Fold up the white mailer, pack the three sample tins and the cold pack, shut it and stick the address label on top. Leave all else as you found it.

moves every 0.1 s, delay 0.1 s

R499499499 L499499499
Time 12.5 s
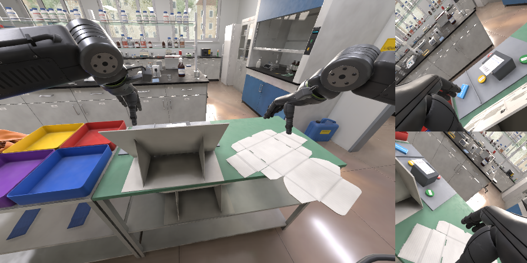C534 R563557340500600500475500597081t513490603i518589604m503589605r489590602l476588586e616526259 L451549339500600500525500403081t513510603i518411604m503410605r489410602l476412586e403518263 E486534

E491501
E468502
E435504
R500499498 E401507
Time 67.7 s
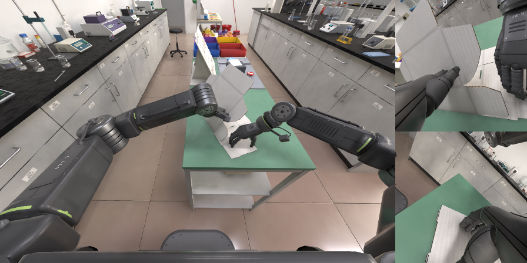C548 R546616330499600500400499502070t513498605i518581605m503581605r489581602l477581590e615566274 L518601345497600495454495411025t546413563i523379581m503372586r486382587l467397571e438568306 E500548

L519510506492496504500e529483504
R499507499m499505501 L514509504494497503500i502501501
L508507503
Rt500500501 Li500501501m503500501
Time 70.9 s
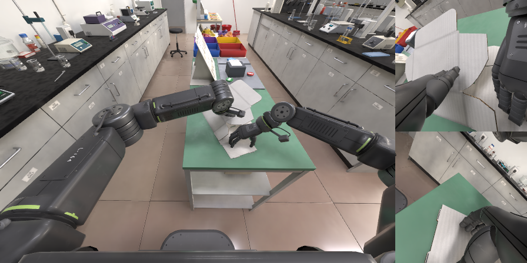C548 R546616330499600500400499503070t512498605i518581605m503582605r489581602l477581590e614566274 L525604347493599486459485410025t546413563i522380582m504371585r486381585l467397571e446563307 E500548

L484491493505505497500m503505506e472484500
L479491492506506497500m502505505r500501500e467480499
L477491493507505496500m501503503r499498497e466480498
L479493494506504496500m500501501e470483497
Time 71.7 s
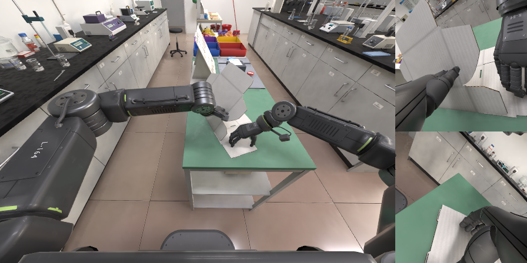C548 R546616330499600500400499503071t512498605i518581605m503581605r489581602l477581590e615566273 L515599344500600499451499413024t546413563i522380582m507373589r485381586l467397571e429553306 E500548

Rm502501501 Lm498498497
Li500499499
Rt501500500
hold
L500500499
Rm501500502
hold
Li501500500r500501500
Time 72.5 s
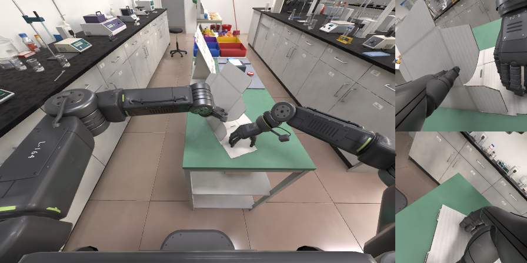C548 R546616330499600500400499502071t512498605i518581605m504581605r489581602l477581590e614566273 L515599344500600499451499413024t546413563i522379581m504373588r485381586l467397571e429553306 E500548

Lr500498497
hold
Li501500501
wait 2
L497500499501501499500i502500499
L493500498502502498500i502500500
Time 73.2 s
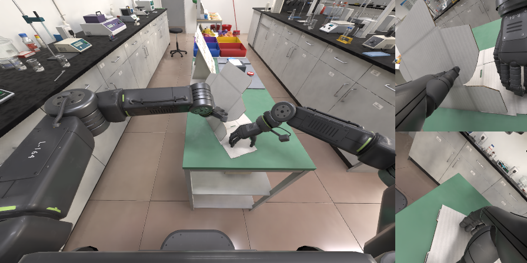C548 R546616330499600500400499502071t512498605i518581605m504581605r489581602l477581590e614566273 L515599344500600499451499413024t546413563i522379581m504373588r486381586l467397571e429553306 E500548

L488501497504503497500i501499499
L484501497506504497500i501501501
L482501497507504496500i500502502
L482501496507504496500
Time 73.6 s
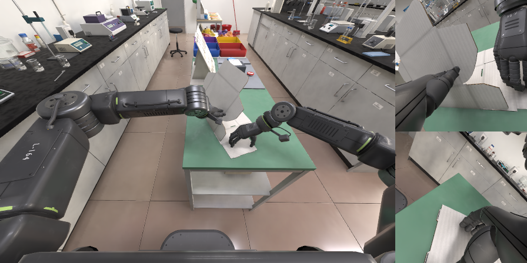C548 R546616330499600500400499502071t512498605i518581605m504581605r489581602l477581590e614566273 L511599343503600504448505415024t546413563i523379581m504373588r486381585l467397571e422554304 E500548

L484501496506504496500i500500499
Rm500500501 L487501496504503497500
L492501497502502498500
Li500500501
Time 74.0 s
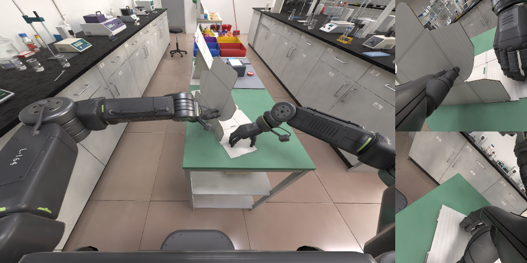C548 R546616330499600500400499502071t512498605i518581605m503581605r489581602l477581590e615566273 L506600342508599511445513418024t546413563i523380581m504373588r486381585l467397571e415556302 E500548

Li500500501
hold
Rt502501500 Li500499499
hold
Rm501500502 Li500499498
Li500499498
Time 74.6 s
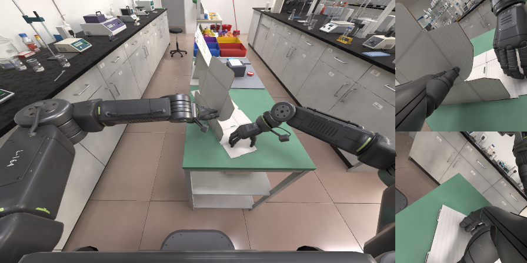C548 R546616330499600500400499502071t512497604i518581605m503581605r489581602l477581590e614566274 L506600342508599511444514418024t546413563i523379582m504373588r486381585l467397571e415557301 E500548

hold
Li500500499r500501500
Li500501500r500498497
hold
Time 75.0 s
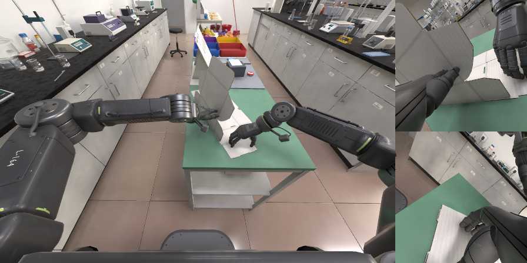C548 R546616330499600500400499502071t513498604i518581605m503581605r489581602l477581590e614566274 L506600342508599511444514418025t546413563i522379580m504373588r486382587l467397571e415556301 E500548

Li500501501
Li500500501
hold
Li500500501
L498500500501500500500i500501501
L494500500502501499500i500500501
L489502500503502498500
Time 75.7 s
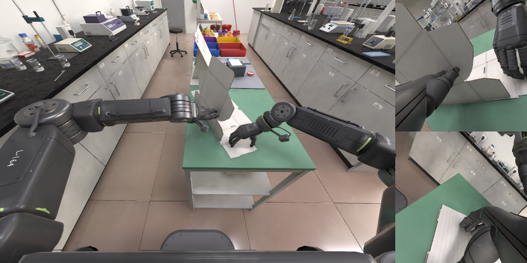C548 R546616330499600500400499502071t513498604i518581605m503581605r489581602l477581590e614566274 L505600342508599512444514418024t546413563i522380582m504373588r486381585l467397571e414557301 E500548

Rt501501500 L484504499505504497500i500499499
L481505498506505496500
L480506498507505495500
L482505498506504495500i500501500e478506486
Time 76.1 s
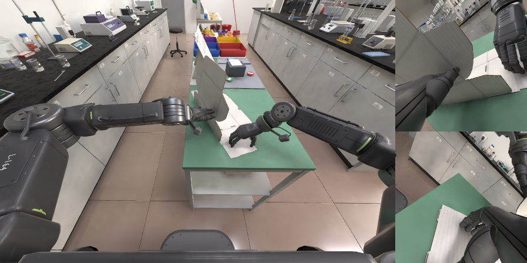C548 R546616330499600500400499502071t513498604i518581605m503581605r489581602l477581590e615566273 L501601342512598517441521422024t546413563i522381584m504372588r486381585l467397571e407559297 E500548

L485505499505503496500
Rt501502501 L489504499i501498497
L494502499502502499500
Li501496495
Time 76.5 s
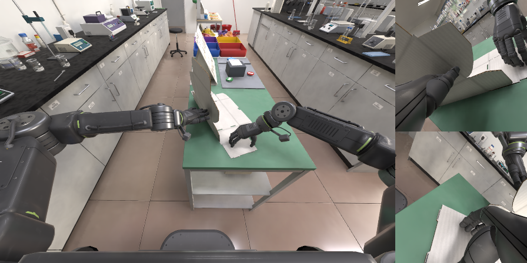C548 R546616330499600500400499502071t513498604i518581605m503581605r489581602l477581590e615566274 L496602342517596522440528425023t546413563i522383586m504372588r486381585l467397571e402561294 E500548

hold
L500500500
Li500497496
Li500497495
Li500497495
Li501497495r500501500
Li501497495r500498497
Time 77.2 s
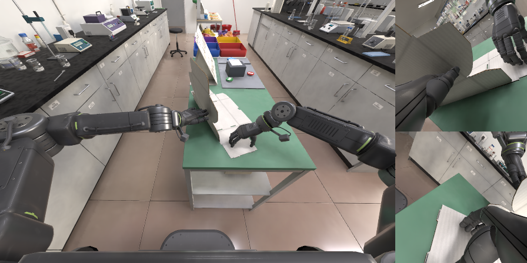C548 R546616330499600500400499502071t513498605i518581605m503581605r489581602l477581590e615566274 L496602342517596522439528426024t546413563i522381584m504372587r486381585l467397571e402561293 E500548

Li501497494
Li501497494
Rt501501500 Li501497494
Li501498495r499497496
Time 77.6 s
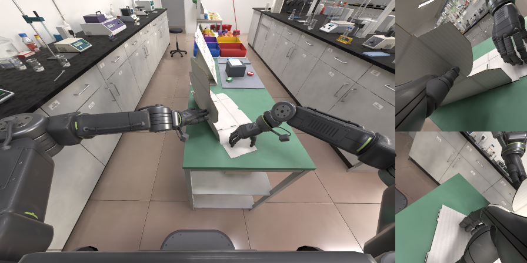C548 R546616330499600500400499502071t513498605i518581605m503581605r489581602l477581590e615566274 L496602342517596522439528426025t546413563i522380582m504372587r486381586l467397571e402561293 E500548

Li500498494
Li500498494
Li500498495
L499500500i500499499
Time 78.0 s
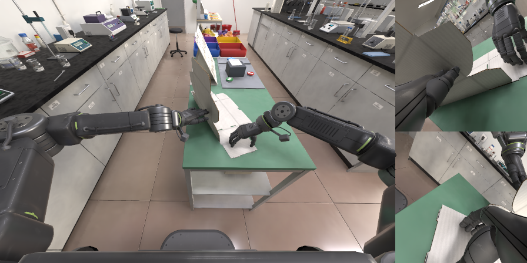C548 R546616330499600500400499502071t513498605i518581605m503581605r489581602l477581590e615566274 L496602342517596522439528426025t546413563i523378579m504372587r485381585l467397571e402561293 E500548

L496502500500501499500i500500502
L493505499502502498500
L488508498503503496500i500502503m499498498
Rm501499501 L485510496504504495500i500502503r500501500
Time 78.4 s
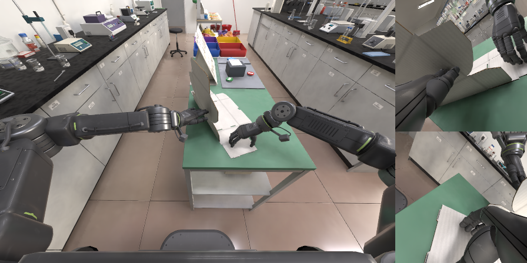C548 R546616330499600500400499502071t513498605i518581605m503581605r489581602l477581590e615566274 L494603342519595523439530427026t546413563i522378579m504372587r485381585l467397571e399562292 E500548

Rt500501500 L483512496504504495500m500498498r500498497
L484512495504504496500r500497496
Rt500502500 L486510496504504496500
L489507497503503497500
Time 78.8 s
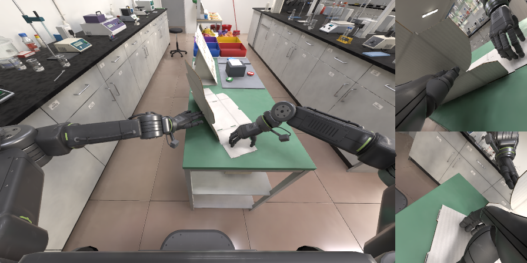C548 R546616330499600500400499502071t513497604i518581605m503581605r489581602l477581590e615566274 L490606341525593526437536431026t546413563i522379581m504370585r485382586l467397571e395565287 E500548

L493504498
L497502499
hold
Rm501500502
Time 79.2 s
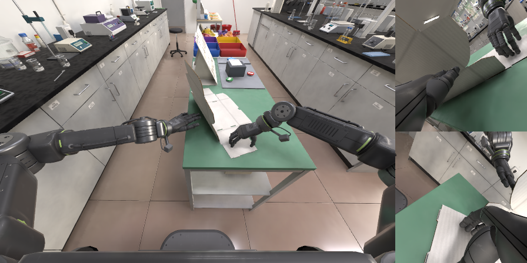C548 R546616330499600500400499502071t513498604i518581605m503581605r489581602l477581590e615566274 L487608340528592528437539433026t546413563i522379581m504370585r485381585l467397571e392567284 E500548

R501508498
hold
R500507498
Rm501499502
Lr500501500
Lr500498497
hold
Rt500502501
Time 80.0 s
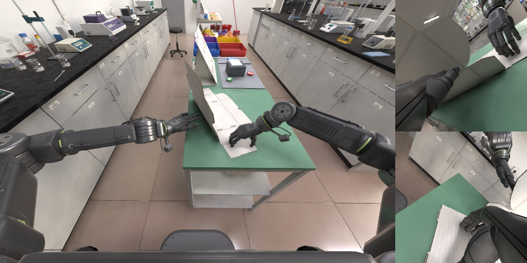C548 R546616330499600500400499502071t513498604i518581605m503581605r489581602l477581590e615566274 L487608340528592528437539433026t546413563i522379581m504370585r486382586l467397571e392567284 E500548

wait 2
Rm501500502
hold
R501502498 L499497494
R501494499i500499500m501499502 L496492487
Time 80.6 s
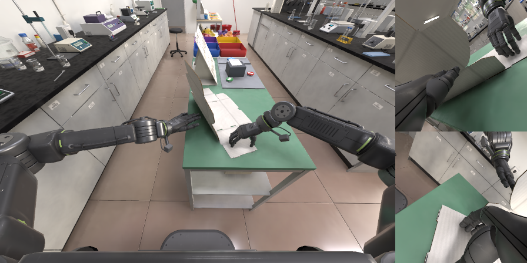C548 R546616330499600500400499502070t513498605i518581605m503581605r489581602l477581590e615566273 L487608340528592528437539433026t546413563i522379581m504370585r486381585l467397571e392566284 E500548

R498489508499503498500t500505500i500497500m500498500r500499500 L492485475
R493485520500508498500t500514501i500492501m500495499l499500500 L487477466
R489486532500513498500t501527499i500486501m500492499 L481470466
R486491540500517499500t500495499i500502499m500501499r500499500 L474465474499500501500
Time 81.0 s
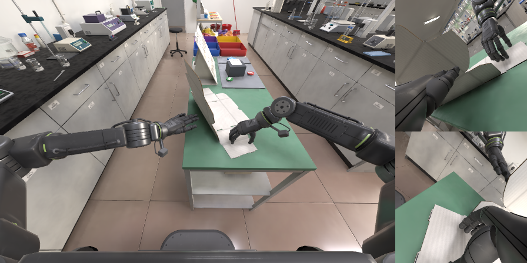C548 R544612335501600499400501509050t513512606i518573606m503576605r490581602l477579590e612565277 L483602331528592528437540433026t546413563i522379581m504370585r486381585l467397571e386564277 E500548

R484495545500518499500i500507499e477497528 L468461484497499502500e477467472
R483498548501518499500t500489499i500500499m500497500r500490500l500498501 L463459491495498504500
R482499548501518499500t500497499i500499500m500497500r500495500 L460458495493497506500
R482500547501518499500t500497500i500502500m500501500r500501500l500501499 L459457497491496508500
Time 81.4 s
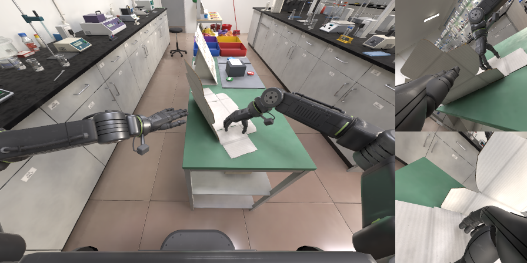C548 R539611350502600498404502529058t513504605i518574605m504575605r490574602l477578591e604564286 L472589326524594525437534431026t546413563i522380581m504370585r486381585l467397571e379553268 E500548

R482500547501518500500 L459458500489495509500
R483499547501517500500 L460460503487494510500
R484502546502516500500 L459463507486494511500
R484506544502514499500e462499524 L458464510486494511500
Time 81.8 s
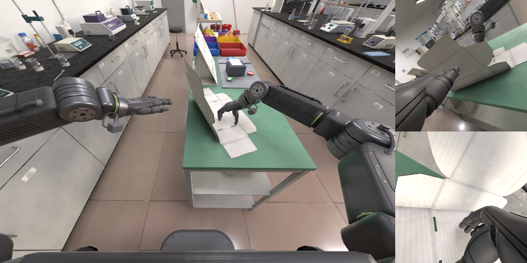C548 R533611366501600498412502547066t513500605i518579605m504578605r490579602l477577591e593564295 L458576327512598513439518423026t546413563i522380581m504370585r486381585l467397571e376546262 E500548

R486510538502512499500 L462468511488494510500r500501500
R489512530501509499500 L470474510490495509500r500498497
R493509519501506500500 L481483507493497506500
R497506509
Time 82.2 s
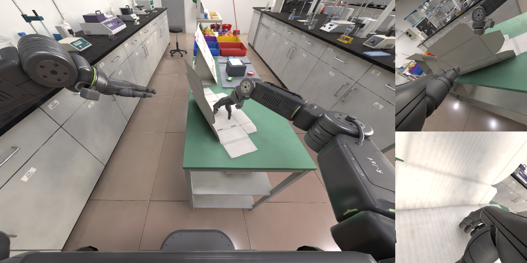C548 R529614377502600498418503557066t513500605i518579605m504578605r490579602l477577591e583565300 L447567330502600501442502418026t546413563i522380581m504370585r486382586l467397571e378542263 E500548

L497496501
hold
R501500499501500500500
Rm500501500
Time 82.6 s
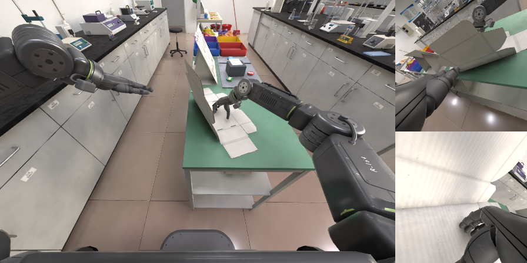C548 R529615378502600499419502558066t513500605i518579605m504578605r490579602l477577591e582565301 L446566331501600500443500418026t546413563i522380581m504370585r486381585l467397571e378541264 E500548

hold
R500501499 L501499499
R500502499
R500503499m499501501
R501504499
hold
R501503499
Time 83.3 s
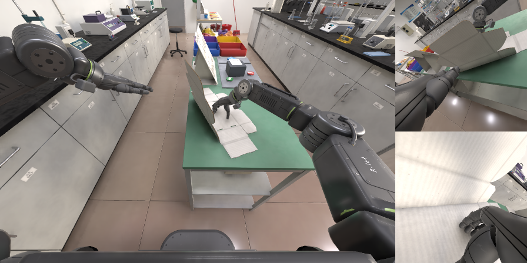C548 R529615378501600499419501558066t513500605i518579605m503578605r490579602l477577591e582565301 L446566331501600500443501418026t546413563i522380581m504370585r486381585l467397571e378541264 E500548

hold
R501504499m499502501
hold
Rm499503501
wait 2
R503504498m500504501
R508504496499501499500
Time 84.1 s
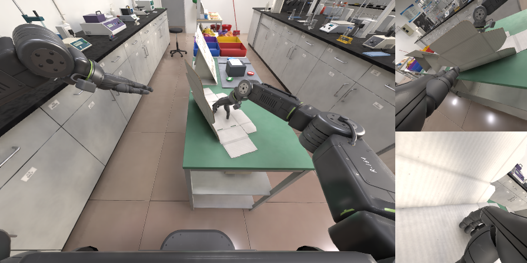C548 R529615378501600500418501558066t513500605i518579605m503578605r490579602l477577591e582566301 L446566331501600500443501418026t546413563i522380581m504370585r486381585l467397571e378541264 E500548

R515503493499502499500 Lr500501500
R524503489499504499500m499502501 Lr499498497
R531503487499505499500
R535503485499506499500m498494501
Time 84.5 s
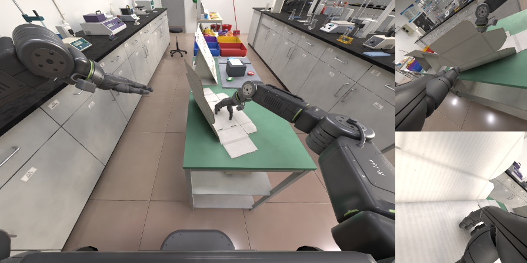C548 R534615376501600500420501560071t513500605i518579605m504587605r490579602l477577591e586566299 L446566331501600500443501418026t546413563i522380581m504370585r486382586l467397571e378541264 E500548

R537503484499505499500m499491501
R537503483498505499500m499490501 Lr500497496
R537503483498505499500m500489501
R537503483498506499500m500489500
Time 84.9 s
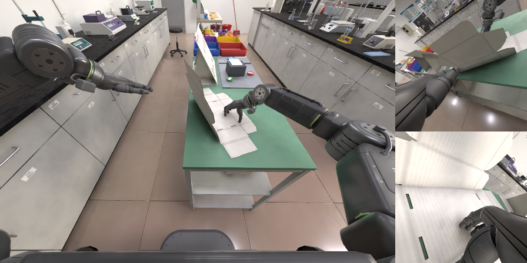C548 R546615371501600500424501565069t513500605i518579605m503584605r490579602l477578591e598565291 L446566331501600500443501418026t546413563i522380581m504370585r485381585l467397571e378541264 E500548

R537503484498506499500m500489500
R537503484498506499500m500490500
R537503484499505499500
R537503484499505499500
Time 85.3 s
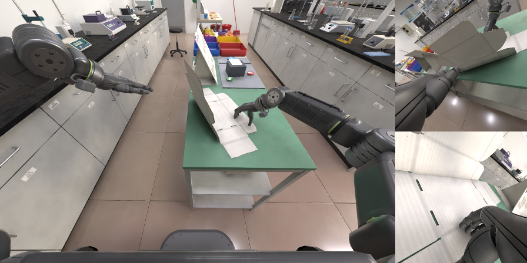C548 R558615366501600500428501570066t513500605i518579605m503577605r490579602l477578591e606565284 L446566331501600500443501418026t546413563i522380581m504370585r485381585l467397571e378541264 E500548

R536503483499505499500
R536502483498505500500m500496501
R536503483498505500500m500497501 Lr500501500
R537503484499505499500m500498501 Lr500498497
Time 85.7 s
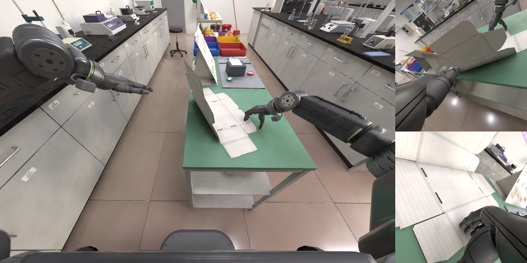C548 R569615361501600500432501574065t513500605i518579605m503576605r490579602l477578591e613565277 L446566331501600500443501418026t546413563i522380581m504370585r485381586l467397571e378541264 E500548

R537503484499506499500
R536503484499506499500m500499501
R536503484498506500500
R536503484498505499500m500498501
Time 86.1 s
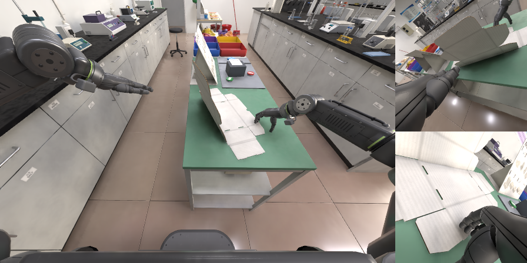C548 R581615357501600500437501578066t513500605i518579605m504579606r490579602l477578590e618564269 L446566331501600500443501418026t546413563i522380581m504370585r486381586l467397571e378541264 E500548

R537503484498505499500m499497500
R537503483499506499500
R535503484499506499500
R530502486
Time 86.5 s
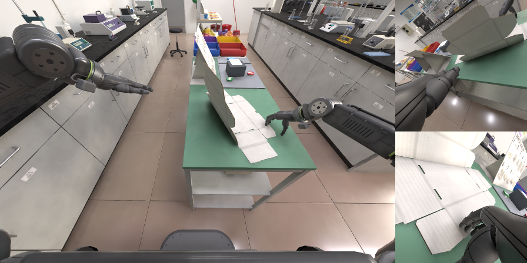C548 R592615352501600500442501581067t513500605i518579605m503579605r490579602l477578590e621563262 L446566331501600500443501418026t546413563i522380581m504370585r486381585l467397571e378541264 E500548

R523502489498503500500
R514502493498502500500
hold
hold
